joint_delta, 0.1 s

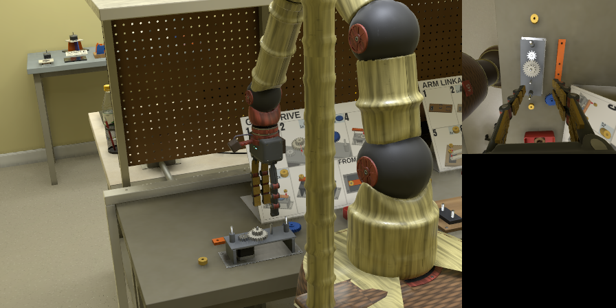R joints -2 10 29 111 0 30 95, 482 20 123, -1 0 -100, 100 -5 -1, 63. Torso joints 242. Base. Camera -763 663 783, 86 -38 -35, -42 -91 -5

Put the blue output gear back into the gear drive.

R555522494471499514464500 B500500500
